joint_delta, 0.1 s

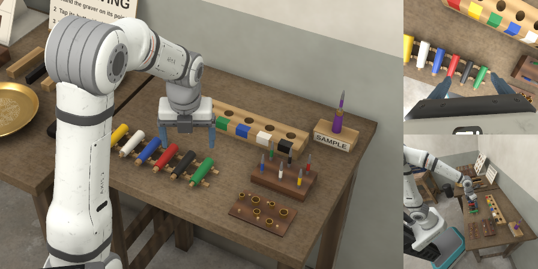R joints 31 11 121 1 41 -22, 437 -219 90, 10 -4 -99, -16 -99 3, 94. Torso joints 380. Base. Camera -566 -136 1039, 73 -8 -68, -12 -99 -1

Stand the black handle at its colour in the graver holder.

R488460562488393650464
